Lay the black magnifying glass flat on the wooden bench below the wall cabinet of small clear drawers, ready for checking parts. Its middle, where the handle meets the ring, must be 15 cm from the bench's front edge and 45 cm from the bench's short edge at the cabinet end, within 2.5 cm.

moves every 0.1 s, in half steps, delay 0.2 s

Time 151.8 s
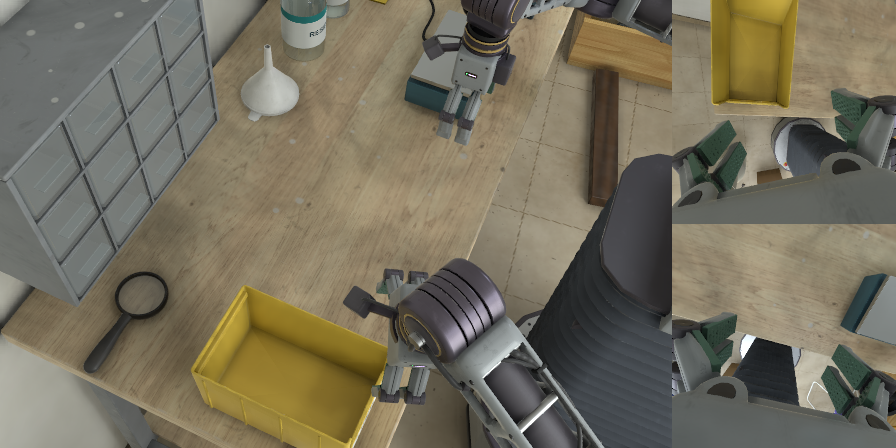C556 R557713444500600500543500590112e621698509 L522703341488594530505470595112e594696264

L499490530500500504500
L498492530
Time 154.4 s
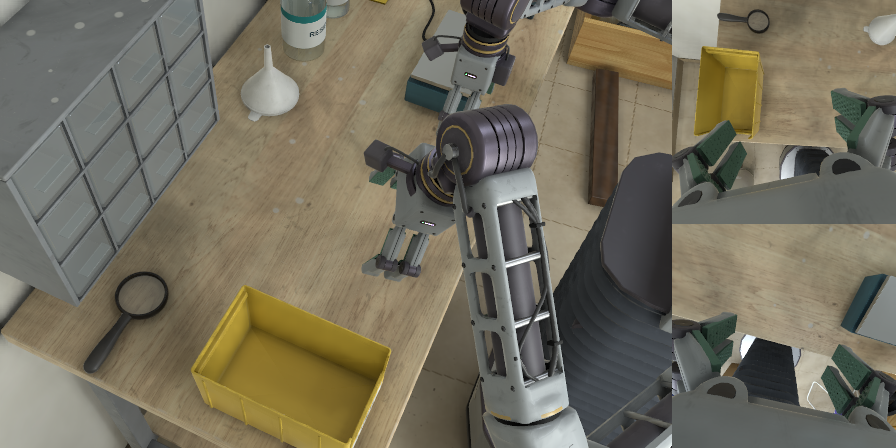C556 R557713444500600500543500590112e621697510 L520687373465592518510484598112e568693287

L495478487501490506500e562394459
L494484485501488506500e554416465
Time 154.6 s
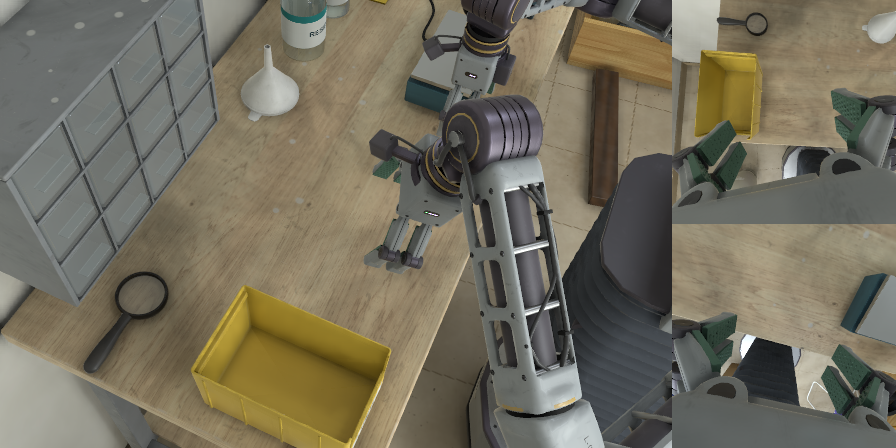C556 R557713444500600500543500590112e621697510 L520686374463591517511486598112e570687285

L495484487501490506500e542434476
L496480488501490506500e533446485
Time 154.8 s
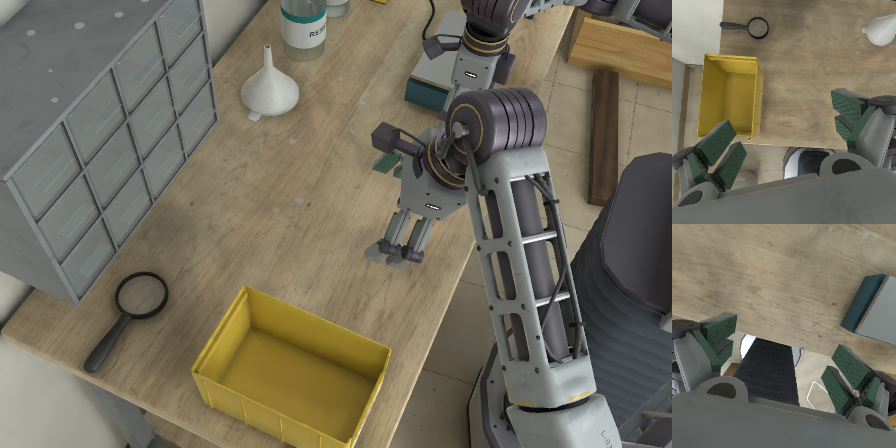C556 R557713444500600500543500590112e621697509 L520685374462591516510487599112e573682283

L499486494498492505500e520466492
L501488497498496505500e509480500
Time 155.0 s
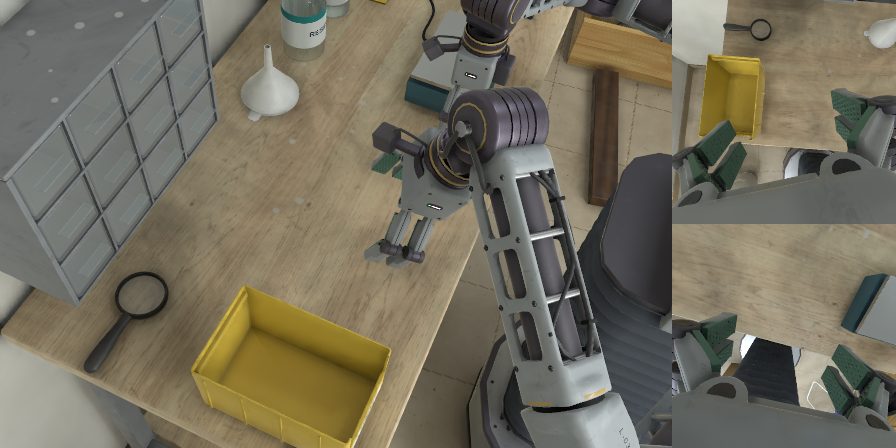C556 R557713444500600500543500590112e621697510 L519684374460590515508487599112e576677282

L504488503e502488504
L504494503
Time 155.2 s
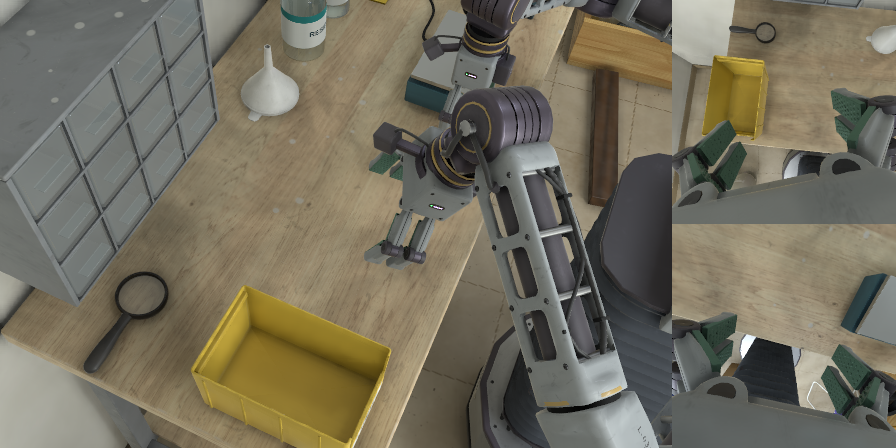C556 R557713444500600500543500590112e621697509 L519683373458590514505488599112e577674281

L504492503499498503500
hold
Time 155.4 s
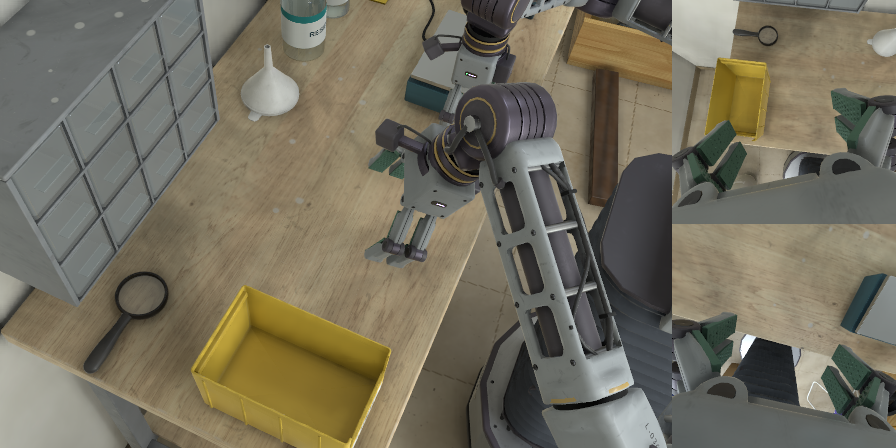C556 R557713444500600500543500590112e621697509 L519682373457589513506488599112e578674281

hold
L503496501
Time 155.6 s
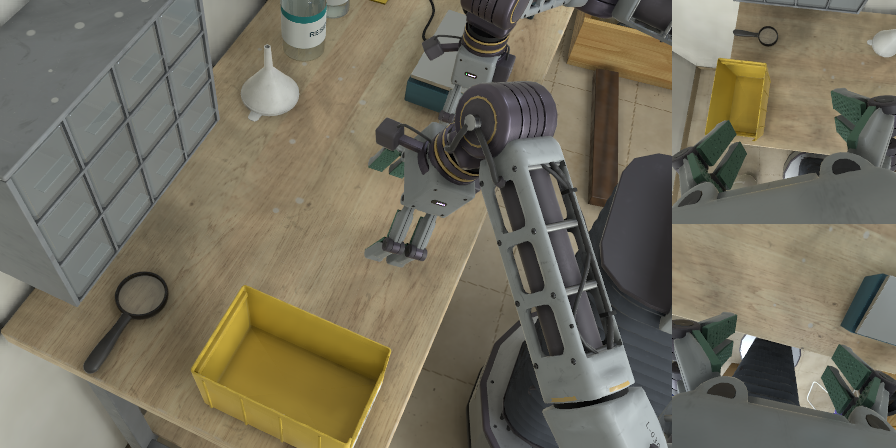C556 R557713444500600500543500590112e621697509 L519682373456589513505488599112e578674282

hold
hold
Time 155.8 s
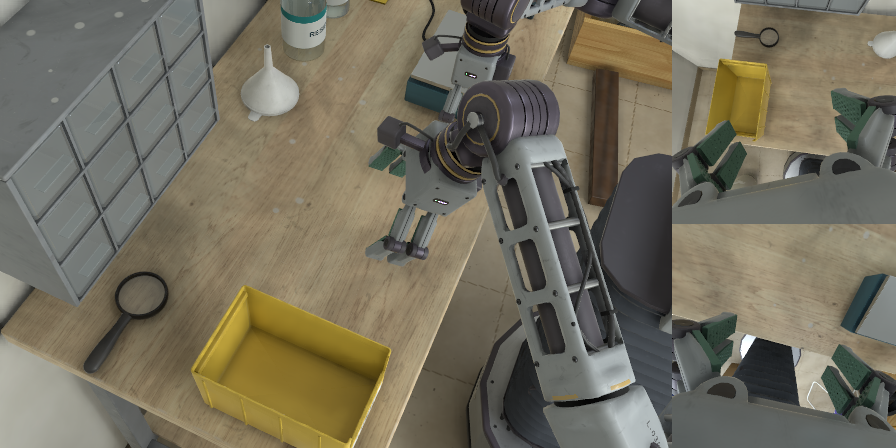C556 R557713444500600500543500590112e621697509 L519682373456589513505488599112e578674282

hold
hold
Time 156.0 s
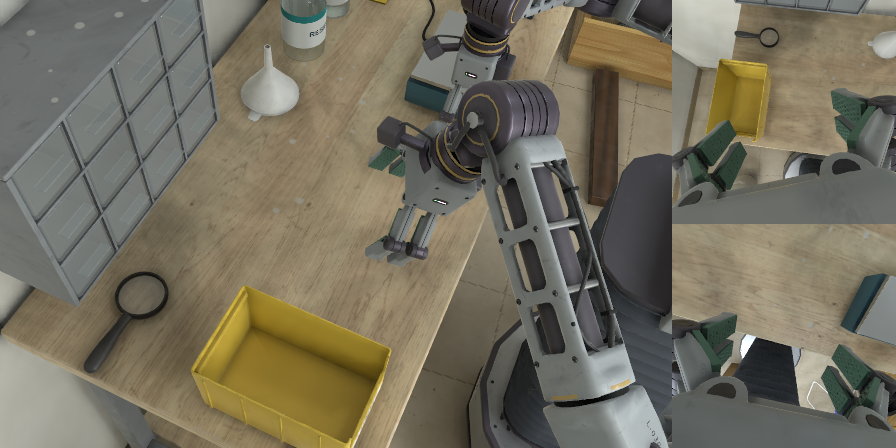C556 R557713444500600500543500590112e621697509 L519682373456589513505488599112e578674282

L505496502
L506494504
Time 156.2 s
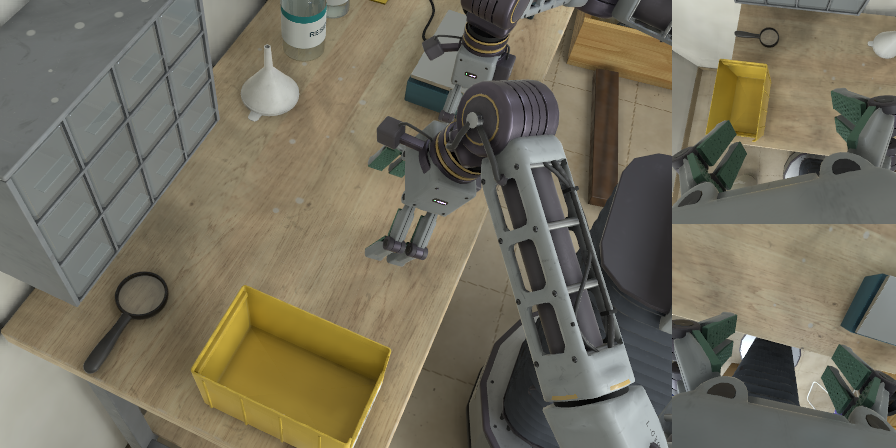C556 R557713444500600500543500590112e621697509 L519682373456589513505488599112e577674282

hold
L505494502
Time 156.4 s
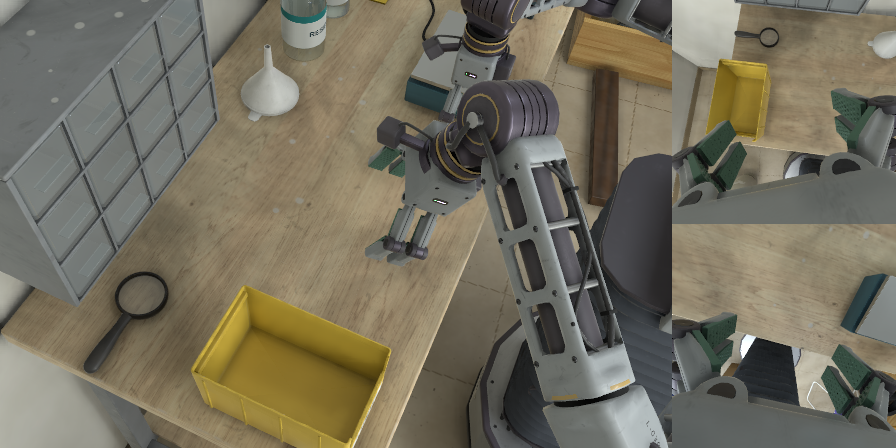C556 R557713444500600500543500590112e621697509 L519682373456589513505488599112e577674282

hold
hold
